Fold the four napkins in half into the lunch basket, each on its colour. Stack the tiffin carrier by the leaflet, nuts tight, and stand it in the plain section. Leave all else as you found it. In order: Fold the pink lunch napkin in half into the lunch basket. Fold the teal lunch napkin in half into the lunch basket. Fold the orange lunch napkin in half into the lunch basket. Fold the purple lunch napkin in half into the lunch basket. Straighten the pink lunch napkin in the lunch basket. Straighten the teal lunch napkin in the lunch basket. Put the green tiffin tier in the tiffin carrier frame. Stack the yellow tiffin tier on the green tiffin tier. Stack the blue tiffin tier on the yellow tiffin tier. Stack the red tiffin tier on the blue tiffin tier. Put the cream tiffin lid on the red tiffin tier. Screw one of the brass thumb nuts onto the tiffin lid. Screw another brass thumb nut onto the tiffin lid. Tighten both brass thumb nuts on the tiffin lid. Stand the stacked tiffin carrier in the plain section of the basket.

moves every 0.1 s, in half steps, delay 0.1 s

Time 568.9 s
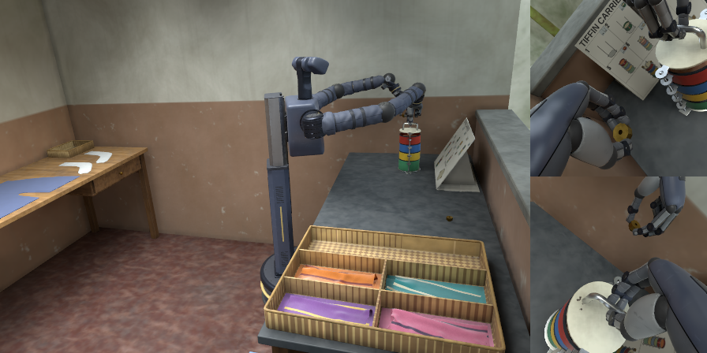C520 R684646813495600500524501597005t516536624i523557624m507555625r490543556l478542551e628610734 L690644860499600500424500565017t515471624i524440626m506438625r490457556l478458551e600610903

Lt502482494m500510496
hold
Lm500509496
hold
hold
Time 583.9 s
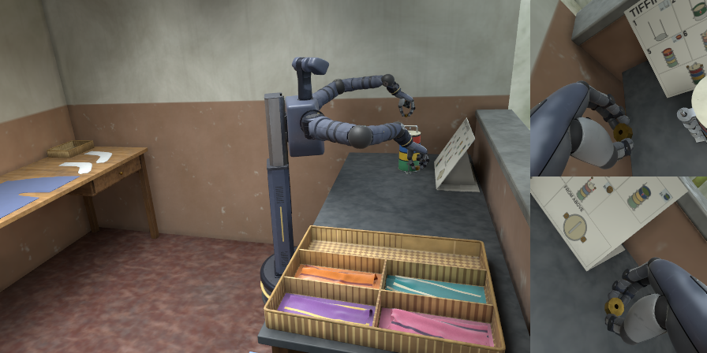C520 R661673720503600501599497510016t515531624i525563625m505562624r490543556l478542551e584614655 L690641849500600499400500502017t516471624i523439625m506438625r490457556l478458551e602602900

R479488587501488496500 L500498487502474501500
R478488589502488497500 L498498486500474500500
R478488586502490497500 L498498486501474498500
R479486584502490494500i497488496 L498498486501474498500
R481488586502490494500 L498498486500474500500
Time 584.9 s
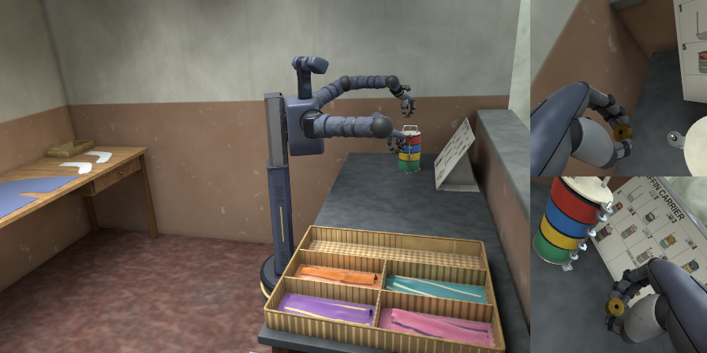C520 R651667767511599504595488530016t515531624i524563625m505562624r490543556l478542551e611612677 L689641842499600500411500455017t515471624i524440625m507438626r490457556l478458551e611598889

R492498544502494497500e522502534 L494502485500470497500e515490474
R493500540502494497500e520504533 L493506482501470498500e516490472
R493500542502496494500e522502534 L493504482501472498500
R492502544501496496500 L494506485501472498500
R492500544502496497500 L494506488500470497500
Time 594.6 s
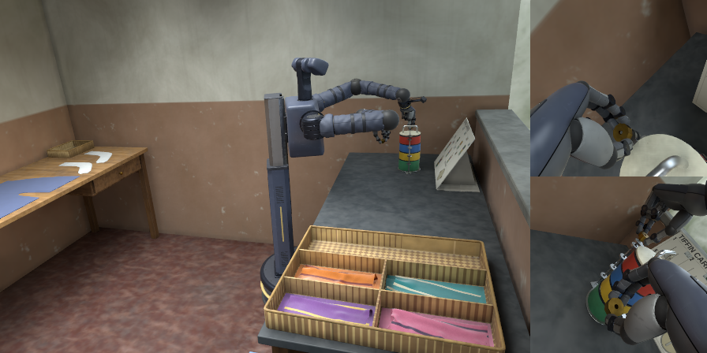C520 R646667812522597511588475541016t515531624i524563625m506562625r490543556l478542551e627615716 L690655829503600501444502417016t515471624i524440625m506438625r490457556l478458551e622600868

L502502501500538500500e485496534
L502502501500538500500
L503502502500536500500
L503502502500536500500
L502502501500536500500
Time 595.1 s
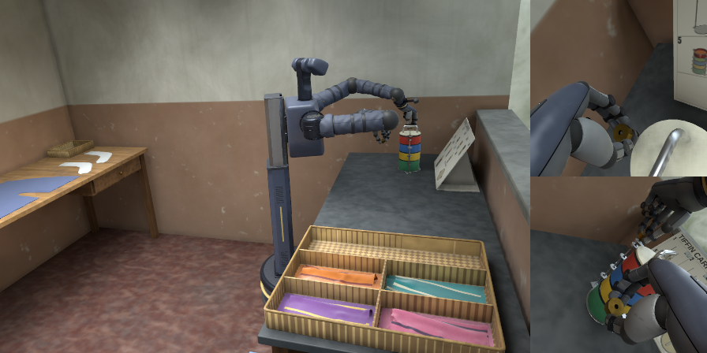C520 R646667812522597511588475541016t515531624i524563625m506562625r490543556l478542551e627616716 L690655829503600501420502441016t515471624i524440625m506438625r490457556l478458551e618599876

L502502501500536500500
L503502502498538499500
L503500502498538499500t503478492e483504530
L503500502500536500500e484502525
Rt503519494i498487496 L504500501500536500500e485506524
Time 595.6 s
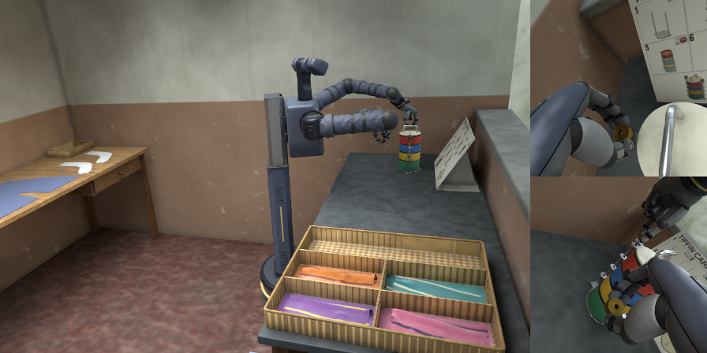C520 R646667812522597511588475541016t515531624i524563625m506562625r490543556l478542551e627616716 L690655829503600499404502471016t516471624i524440625m506439625r490457556l478458551e614601885

L504500501500536500500e485508524
L503500500500536500500e486510522
L503500500498536499500e487510520
L503500500497538500500
L503500500500538500500
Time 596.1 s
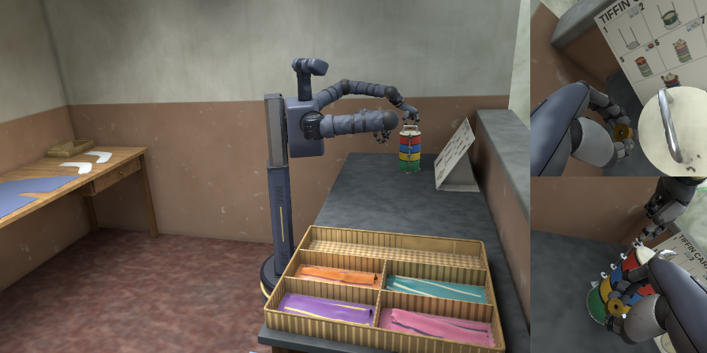C520 R646667812522597511588475541016t515531624i524562625m506562625r490543556l478542551e627616716 L690655829502600498400502504016t516471624i524440625m506439625r490457556l478458551e610603890

L503502500500536500500
L503502500498536499500
L503502500498536499500
L503502500500536500500
L504502498499538502500
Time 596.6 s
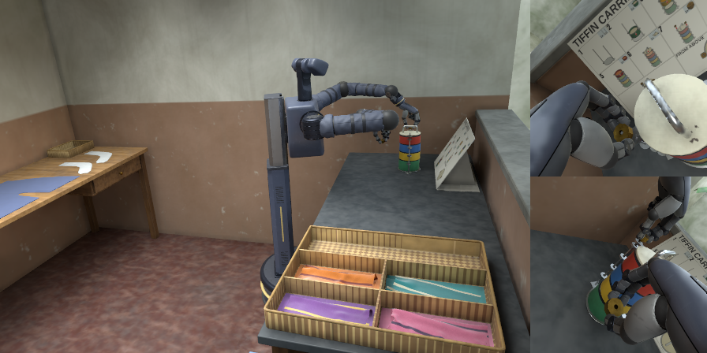C520 R646667812522597511588475541016t515531624i524562625m506562625r490543556l478542551e627616716 L690655829502600498407503537016t517471624i524440625m506439625r490457556l478458551e608606894

L504502498499538502500t500478492i498510496e503510500
L504502498500536500500
L502502497500536500500
L502502497500538500500
L502502497498538499500
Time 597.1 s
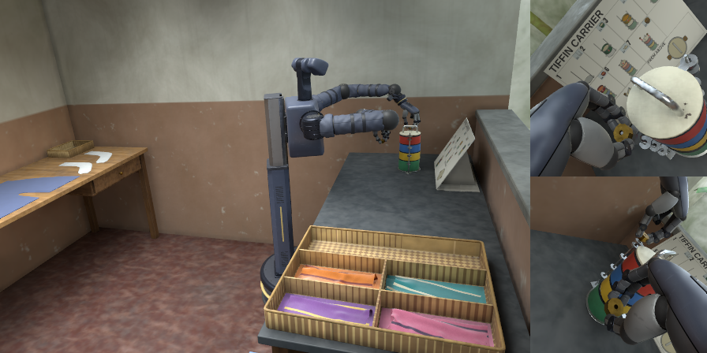C520 R646667812522597511588475541016t515531624i524562625m506562625r490543556l478542551e627616716 L690655829500600497425502566016t517471624i524441625m506440625r490457556l478458551e609610894

L502500497498538499500
L502500497499536502500
L502500497499536502500
L502500497500538500500t499477493i498509497m500507497
L502500497500538500500e520504473
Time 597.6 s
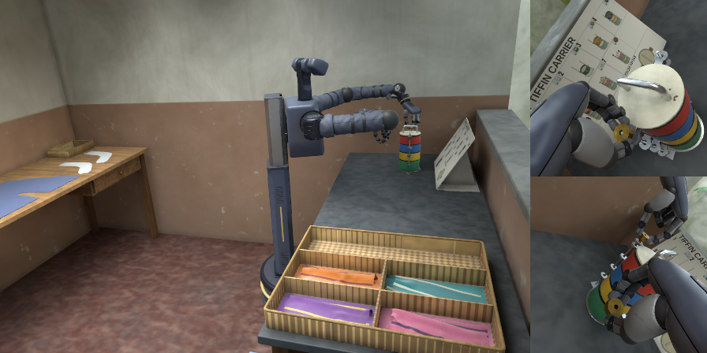C520 R646667812522597511588475541016t515531624i524562625m506562625r490543556l478542551e627616716 L690655829499600497452503587016t517471624i524441625m506440625r490457556l478458551e612615891

L501500496500538500500
L501500496500538500500
L501502496500536500500
L502502494499536502500
L502502494499538502500
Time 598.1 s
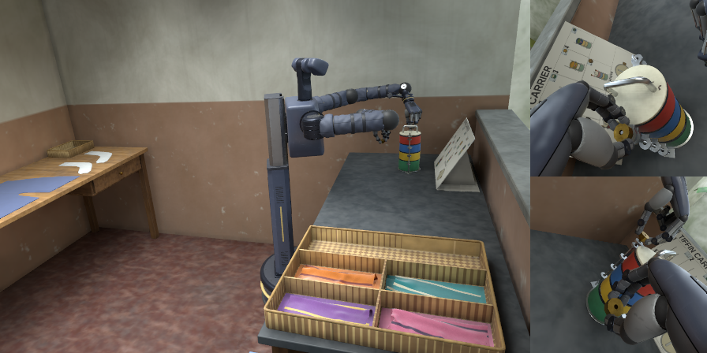C520 R646667812522597511588475541016t515531624i524562625m506562625r490543556l478542551e627616716 L690655829499600497483503599016t516471624i524440625m506439625r490457556l478458551e617616884

L502502494500538500500
L501502496500538500500
L501502496500538500500
L502502494500536500500
L502502494500522500500
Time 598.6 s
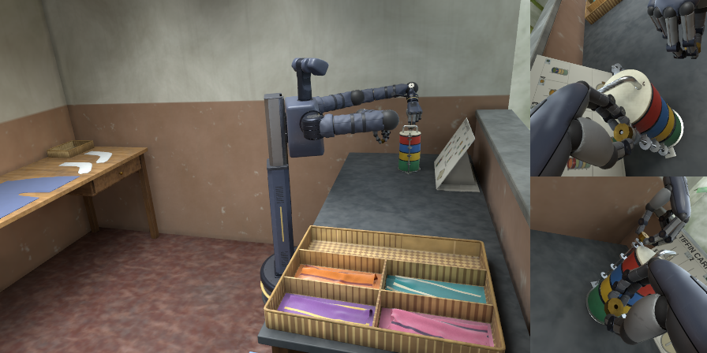C520 R646667812522597511588475541016t515531624i524562625m506562625r490543556l478542551e627616716 L690655829498600497518503598016t516471624i524440625m506439625r490457556l478458551e623617872

hold
L499502494
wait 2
Lt499483495i498508498m500506498
Lt499494498i499503499m500502499
Lt500501500i500499500m500499500
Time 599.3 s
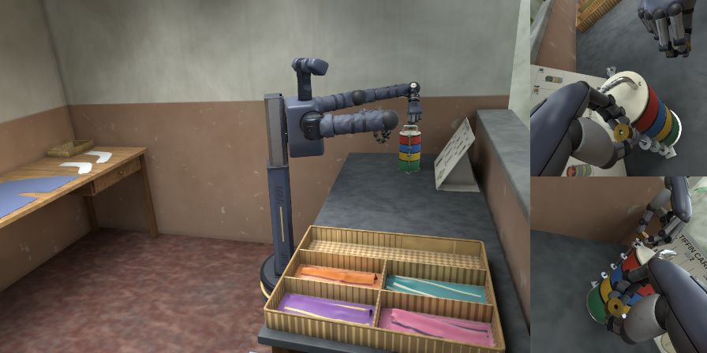C520 R646667812522597511588475541016t515531624i524562625m506562625r490543556l478542551e627616716 L690655829498600498524503597017t516471624i524440625m506439625r490457556l478458551e625616868

Lt500502500i500498500m500498500
Lt500502500i500496500m500496500
Lt500503500i500495500m500495500
Lt499510500i500487500m500488500r500502503l501502504
Lt499510499r501503504l500501503
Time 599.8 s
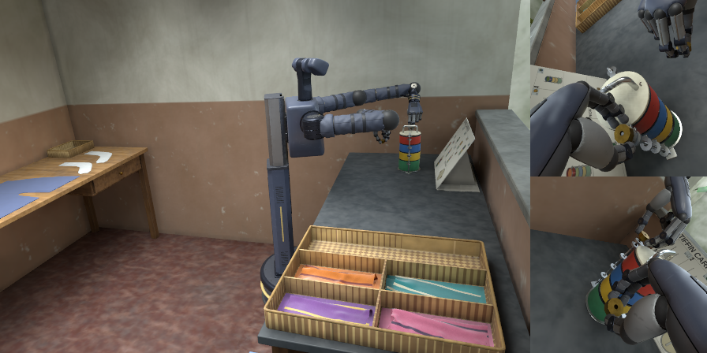C520 R647667812522597511588475541016t515531624i524562625m506562625r490543556l478542551e627616716 L690655828498600498524503597027t516476625i524435625m506434625r490457556l478458551e625616867

Rt504520493i497487495m500493497 Lt499506500r500501505l501502506
Lt499500500r500501503l500501503
L500500500500498500500t500498500l500500503
L500500500500486500500t500498500r500500502l500500502
L500500500500470500500r500500502e485498546
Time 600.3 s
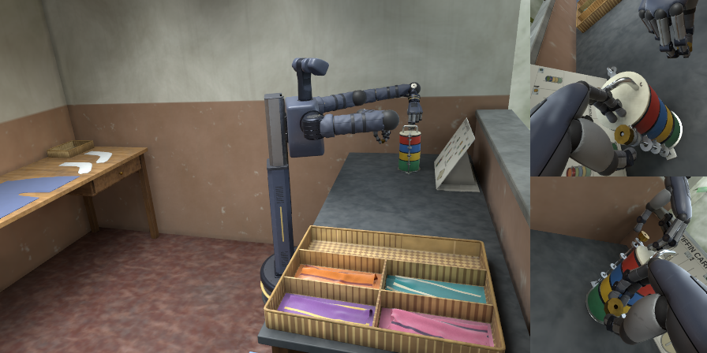C520 R647667812522597511588475541016t516531624i524562625m506562625r490543556l478542551e627616716 L690655828498600498522503597043t515483624i524425625m506425625r490460562l478460557e625616867

L500498503500462500500r500500502e479496554
L499498502500462500500r500500502l501500501
L500500500500462500500r500500502
Rt501520493m500494498 L501500498500462500500r500500502l500500501
L500500500500462500500
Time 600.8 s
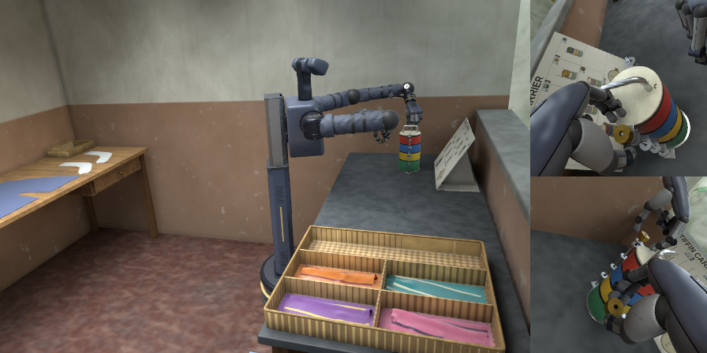C520 R646667812522597511588475541016t516531624i524563625m506562625r490543556l478542551e627615716 L690655828498600498488502599042t515482624i524425625m506425625r490460565l479460559e619616880

L499498502500464500500
L499498502501464498500e479488532
L500500500501462498500e477486530
L500498500498462499500e480486527
L500500500500462500500
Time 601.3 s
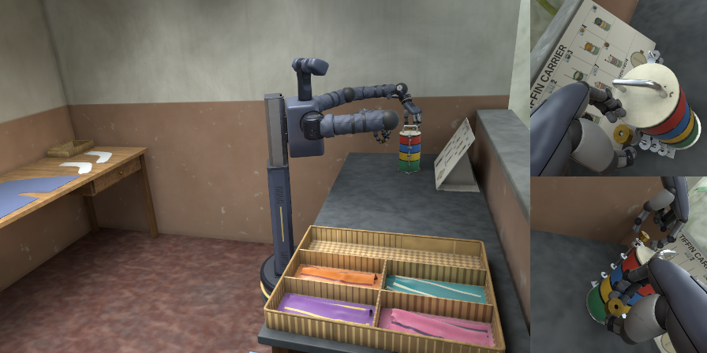C520 R646667812522597511588475541016t515531624i524562625m506562625r490543556l478542551e627616716 L690655828499600498455502589042t515482624i524425625m506425625r490460566l478460559e614615889

L500500500500462500500
L500500500500464500500
L500498500500464500500
L498498499500462500500
L498500499500462500500
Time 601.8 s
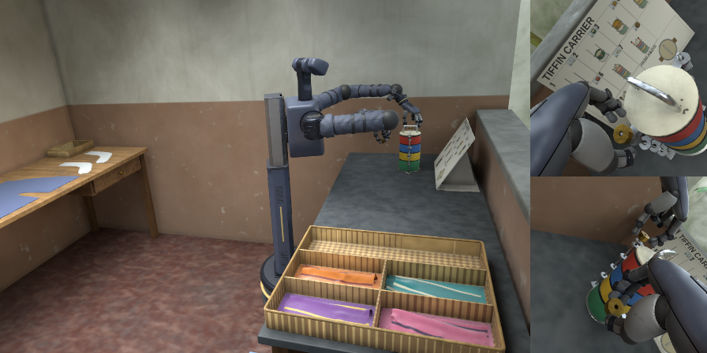C520 R646667812522597511588475541016t515531624i524562625m506562625r490543556l478542551e627616716 L690655829500600498427502568042t515482624i524425625m506425625r490460566l478460559e610611893

L500500500500462500500
L500500500502462501500
L500498500502462501500e499474494
L500498500503462500500
L498498499501462498500
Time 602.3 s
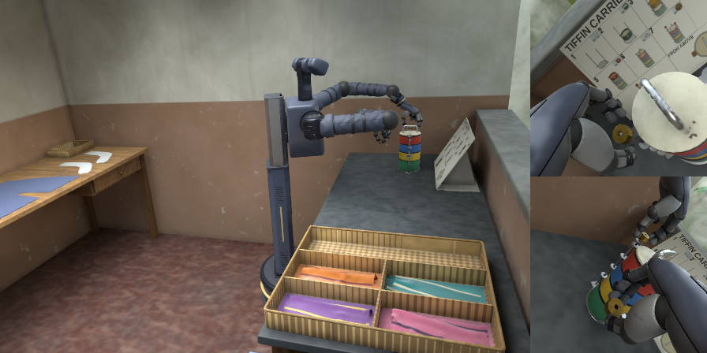C520 R646667812522597511588475541016t515531624i524562625m506562625r490543556l478542551e627616716 L691655829500600498408501538042t515482624i524425625m506425625r490460566l478460559e609606894

L498500499500464500500
L500500500500464500500
L500500500502462501500
L500500500502462501500
L498500499500462500500e511484478
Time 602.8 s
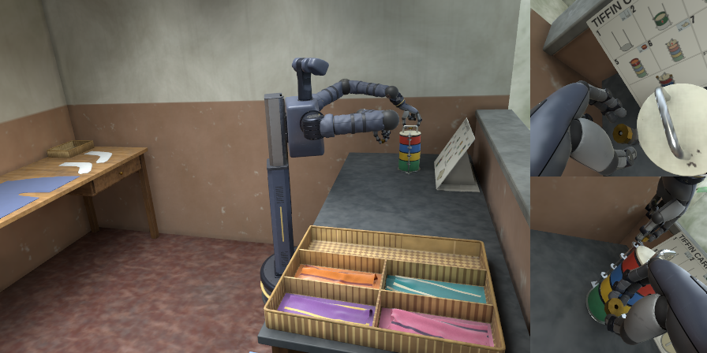C520 R646667812522597511588475541016t515531624i524562625m506562625r490543556l478542551e627616716 L690655829501600499400501505042t515482624i524425625m506425625r490460566l478460559e610602891

L498500499500462500500
L500498500502462501500
L500500500502462501500
Rt504520493m499492497 L500500500500464500500
L500500500500464500500
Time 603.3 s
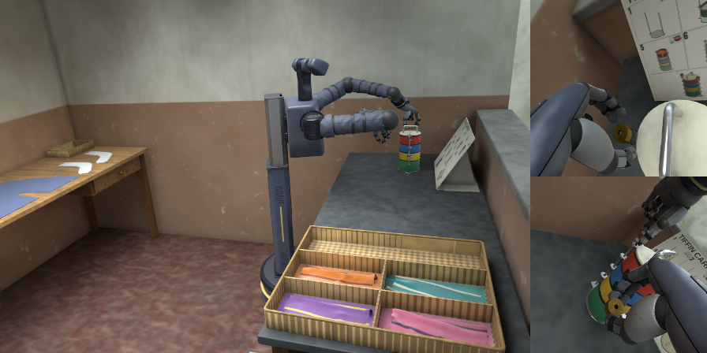C520 R646667812522597511588475541016t515531624i524562625m506562625r490543556l478542551e627616716 L690655829501600500405501470042t515482624i524425625m506425625r490460566l478460559e614599884

L499500502502462501500
L497500500502462501500e515488466
L498500499500462500500
L500498497500464500500
L500500500502464501500
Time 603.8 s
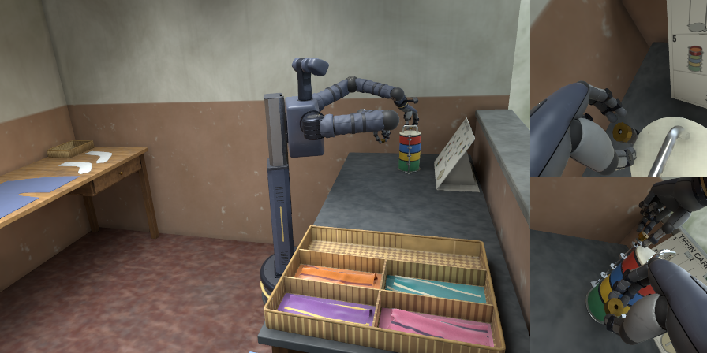C520 R646667812522597511588475541016t516531624i524562625m505561625r490543556l478542551e627616716 L690655829501600500421500438042t515482624i524425625m506425625r490460566l478460559e618597876

Rt502520493m501494497 L500500500502462501500
L500500500499462502500
L500500500500464500500
L500500500502462501500
L498498499502462501500e512498461
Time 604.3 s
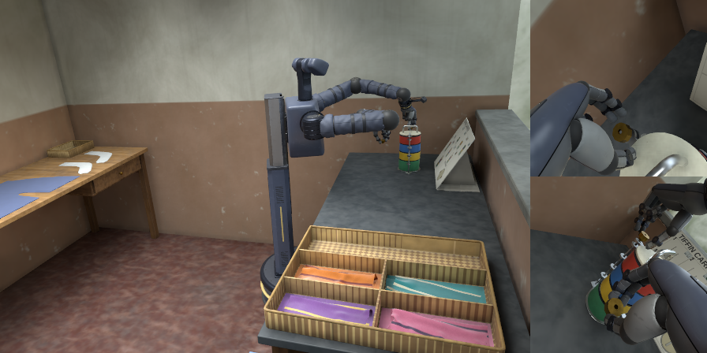C520 R646667812522597511588475541016t516531624i524563625m506562625r490543556l478542551e627616716 L690655829500600500447500415042t515482624i524425625m506425625r490460566l478460559e622598868

L498500499500464500500
L500500500500466500500
L500500500500478500500
hold
Rt501520494
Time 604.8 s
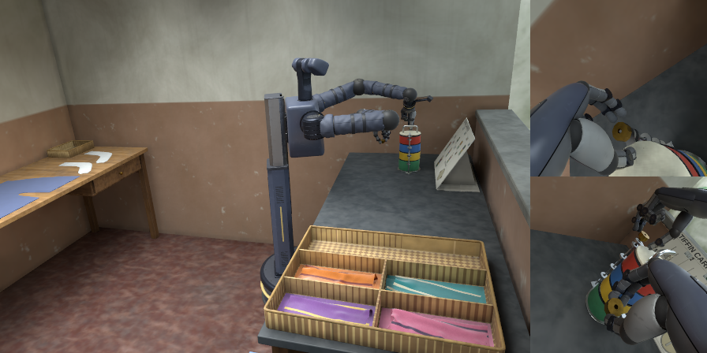C520 R647667812522597511588475541016t516531624i524562625m506562625r490543556l478542551e627616716 L690655829500600500472500404042t515482624i524425625m506425625r490460566l478460559e624599859

hold
Lt500496500i500505500m500504500
L499500502t500495500
Lt500495500i500505500m500505500
L500500503t500496500i500505500m500505500
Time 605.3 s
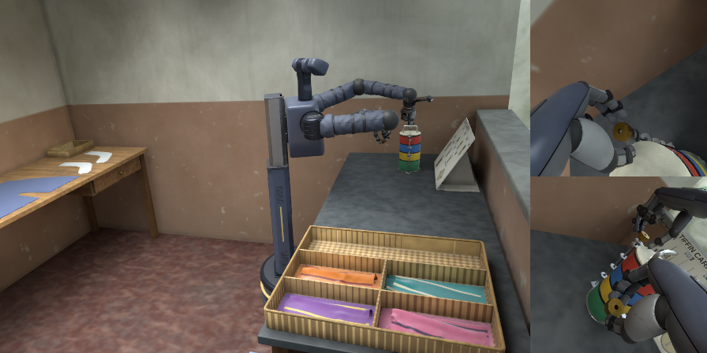C520 R646667812522597511588475541016t514531624i524562625m506562625r490543556l478542551e627616716 L690655829500600500472500404035t515479624i524429625m506428625r490460566l478460559e624599860

Lt500496500i500505500
Lt500496500i500505500m500505500
Lt500496500i500506500m500505500
Lt500496500i500506500
Lt500496500i500506500m500505500
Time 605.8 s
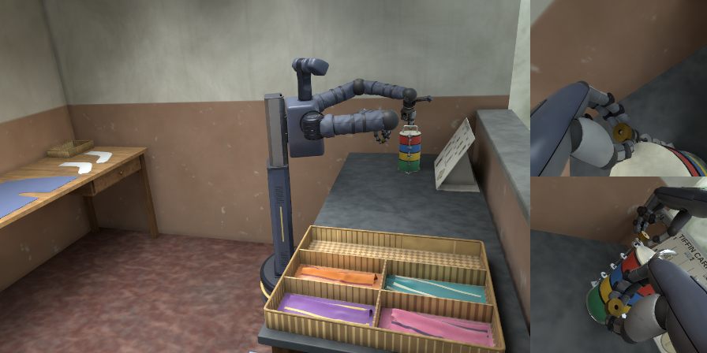C520 R646667812522597511588475541016t514531624i524562625m506562625r490543556l478542551e627616716 L690655829500600500472500404022t515473624i524437626m506436625r490460566l478460559e624599860

Lt499500500i500502500m500505500
Rt503520493m500493498 L498500499500510500500t500497499i499502499m500501499
L498500499499534502500t501491497i499505498m500502498r500500498l501500499
L498500499499554502500t501488497i499506498m500503498r500500497l501500497
L498498499500560500500e479488552
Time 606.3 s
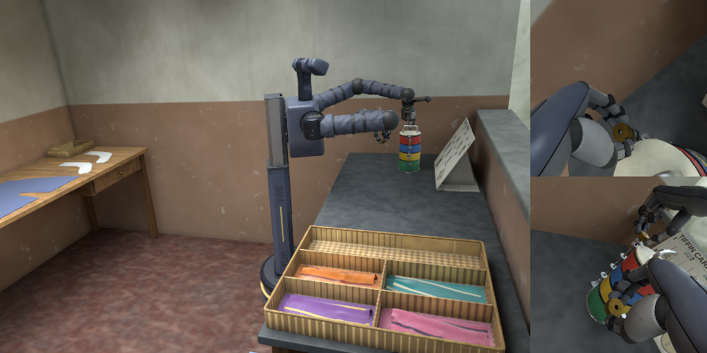C520 R647667812522597511588475541016t514531624i524562625m506562625r490543556l478542551e627616716 L690655829499600500456499410018t516471624i524439626m506437625r490460565l479460559e624599863

L499498502500560500500i499507498m500505499r500500497e477490553
L500500500500560500500t499489497m500505498r500500497l500500498e477496553
L500500500498560499500t499487497i498508498m500506498l500500498e475502554
L500500500498560499500t499486496r500500497l500499498e474506551
L500500500499560502500l501499498e475508549
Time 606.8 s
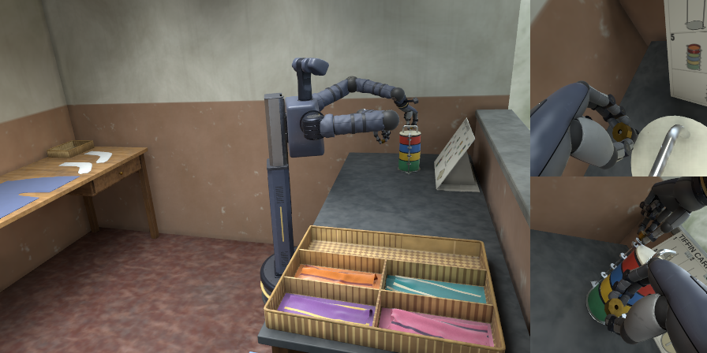C520 R646667812522597511588475541016t514531624i524562625m506562625r490543556l478542551e627616716 L690655829499600500415500447017t516471624i524440626m506438625r490460561l479460555e618597876

L500498500499560502500r500499497l500499498
L500500500498560499500
L500500500498560499500i499508497r500499498l500499498
L502500501497560500500
Rt504520493 L502500501499558502500e482514527
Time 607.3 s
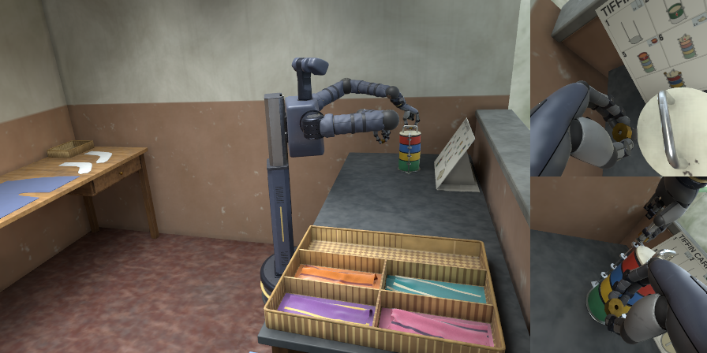C520 R646667812522597511588475541016t514531624i524562625m506562625r490543556l478542551e627615716 L690655829499600501400499501017t515471624i524440626m507437625r490459557l478459552e612601888

L500500500500558500500t501486496r500499499l500500499e487514520
L500500500498560499500e492520517
L502500501497560500500
L500500500499560502500
L500500500500560500500
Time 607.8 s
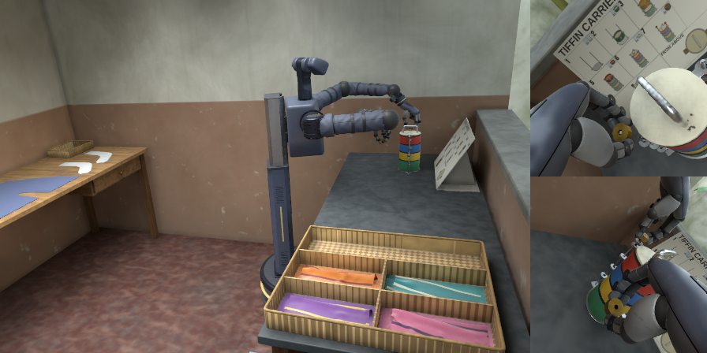C520 R646667812522597511588475541016t515531624i524562625m506562625r490543556l478542551e627615716 L690655829499600500415499553017t516471624i524440625m507438625r490458556l478458551e609606893

L500500500500560500500
L500500500500562500500
L500500500499562502500
L501500498499560502500
L501500498499560502500e531510456
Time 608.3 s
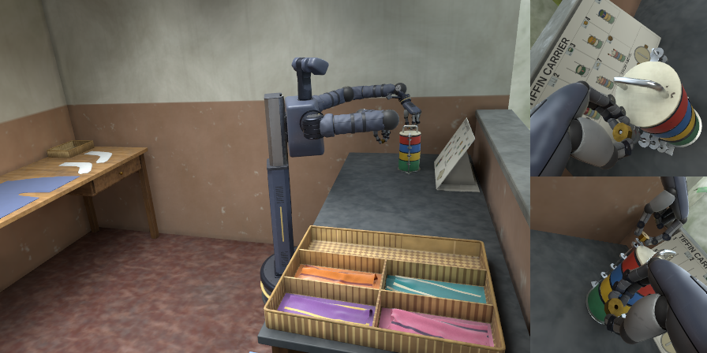C520 R646667812522597511588475541016t515531624i524562625m506562625r490543556l478542551e627615716 L690655829499600500457499590017t516471624i524440625m507438625r490458556l478458551e613613890

L501500498500560500500e534504448
L500500497500562500500e536504439
L500500497500562500500t498486496i498507498r499499500e537502431
L501500498502560501500
L500500497502550501500
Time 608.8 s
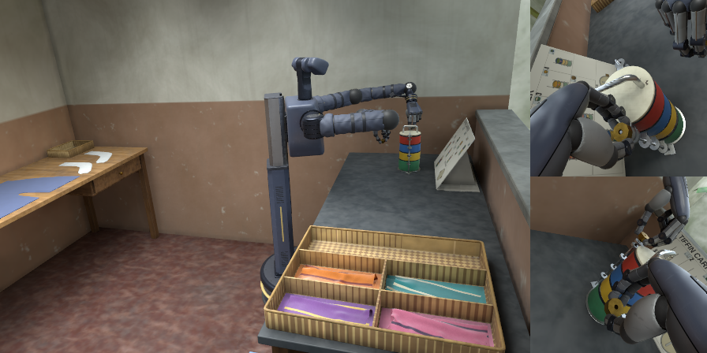C520 R646667812522597511588475541016t515531624i524562625m506562625r490543556l478542551e627615716 L690655829500600500511500599017t517471624i524440626m507438625r490458556l478458551e621615876

L500500497500526503500
hold
hold
hold
Lt499493498i499504499m500503499
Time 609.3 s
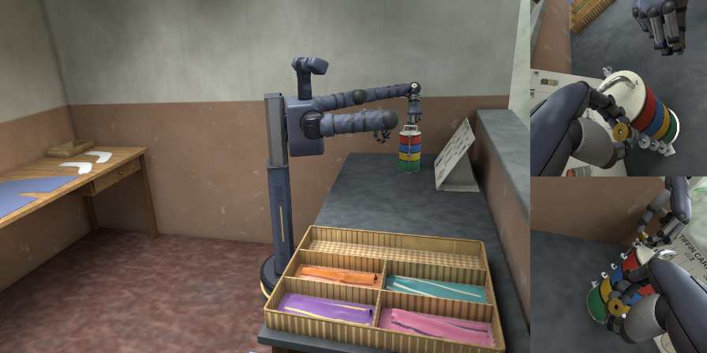C520 R646667812522597511588475541016t515531624i524562625m506562625r490543556l478542551e627615716 L690655829499600499528501596017t516471624i524440626m507438625r489457556l478458551e625615866

L500500497t500499500i500501500m500501500
Lt500501500i500499500m500499500
Lt500502500i500497500m500497500
Lt500503500i500496500m500496500
Lt499506500i500490500m500492500r500501502l500501501
Lt499511500i500487500m500490500l500501503
Lt499507500i500490500r500502506l501502506
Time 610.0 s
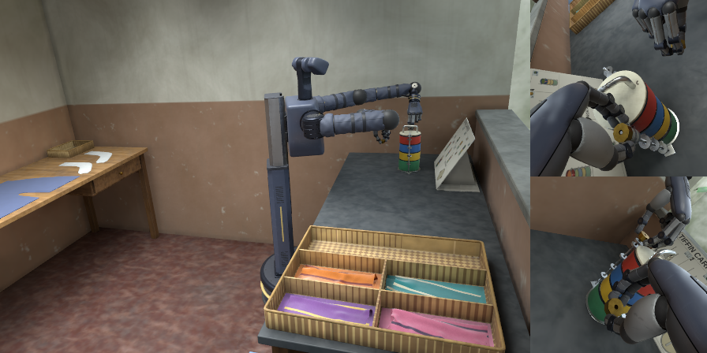C520 R646667812522597511588475541016t515531624i524562625m506562625r490543556l478542551e627615716 L690655829499600500528500596027t516476624i524434626m507433625r490458557l478459551e625615866

Lt499503500m500495500r500501504
Ll500500502
Lr500500502l500500502
hold
L500500500501488498500r500500502
L500500500501460498500r500500502l500500502
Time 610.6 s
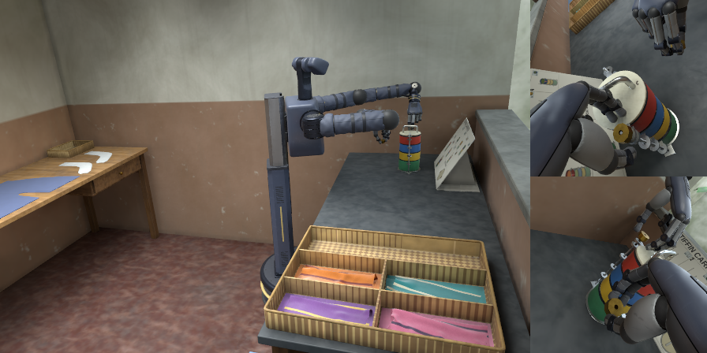C520 R646667812522597511588475541016t515531624i524562625m506562625r490543556l478542551e627615716 L690655829499600500528500596042t515482625i524424626m507425625r490459563l478461557e625615866

L499500502500438500500r500500502e463502585
L498498503500430500500l501500501e457496583
L499498502500430500500r500500501l501500501e460492570
L501496498498430499500e463486559
L501498498498430499500
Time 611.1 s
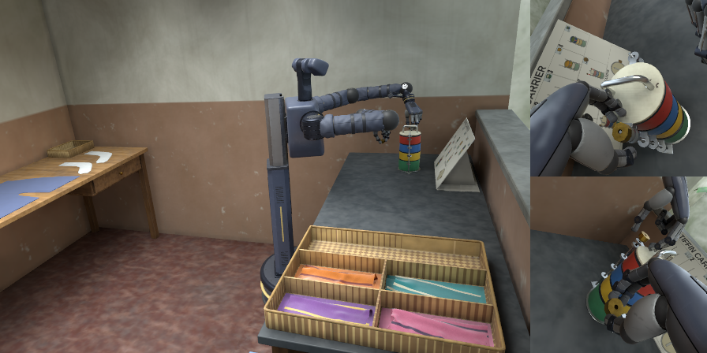C520 R646667812522597511588475541016t515531624i524562625m506562625r490543556l478542551e627616716 L690655829499600501477499597042t515482625i524424626m507425625r490459565l479461559e617615884

L500500500500430497500
L499502502500430500500
L500498500500428500500e481464516
L498498499500428500500e488460506
L498498499500430500500e495462496
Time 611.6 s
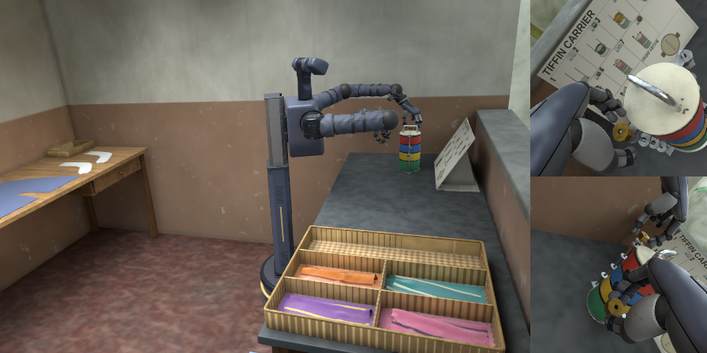C520 R646667812522597511588475541016t515531624i524562625m506562625r490543556l478542551e627615716 L690655829499600500422499563042t515482625i524424626m507425625r490459566l479461560e610608893

L500498500500430500500
L500500500500430500500
Rt502520493i498488496m500492497 L500500500500428500500
L501500498502428501500e520476460
L502498501502430501500e525476454
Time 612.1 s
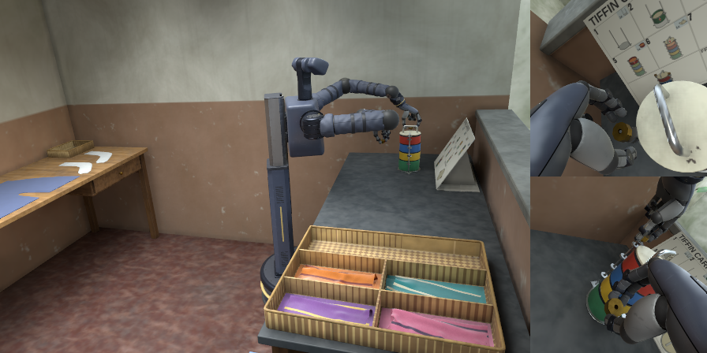C520 R646667812522597511588475541016t515531624i524562625m506562625r490543556l478542551e627615716 L690655829499600500400499503042t515482625i524424626m507425625r490459566l479461560e611600889

L500498500503430500500e526480449
L500498500501428498500e529486444
L498500499500428500500e529492442
L498500499502430501500e529496439
L498502499502430501500e528500436
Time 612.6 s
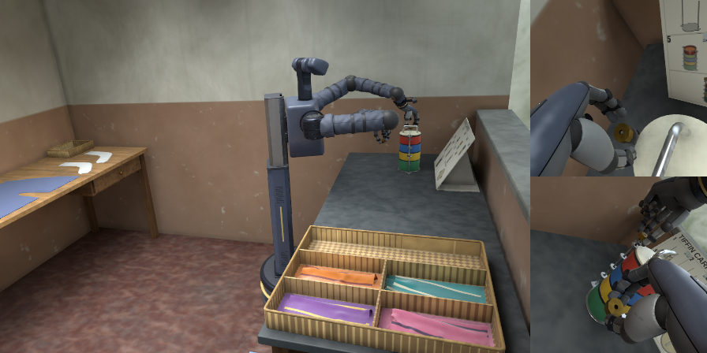C520 R646667812522597511588475541016t515531624i524562625m506562625r490543556l478542551e627615716 L690655829500600500419500441042t515482625i524424626m507425625r490459566l479461560e618596876

L498500499502430501500e525504436
L500498500500430500500e523510437
L498500499500444500500e517512448
L498500499502472501500e509506472
hold
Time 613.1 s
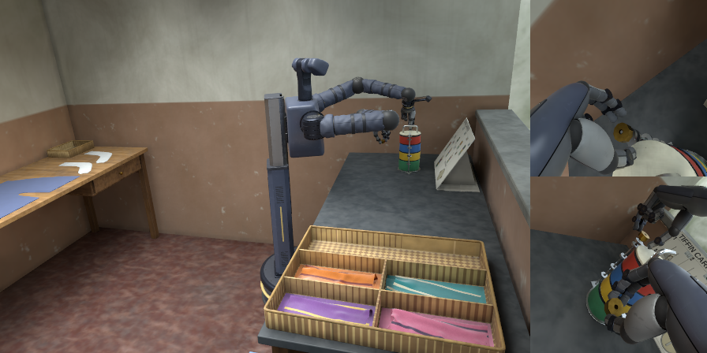C520 R646667812522597511588475541016t515531624i524562625m506562625r490543556l478542551e627616716 L690655829500600500469500405042t515482625i524424626m507425625r490459566l479461560e624597860

L499500502500500500500
hold
Lt500495500i500507499m500505500
hold
L500498500t500495500i500506500m500505500
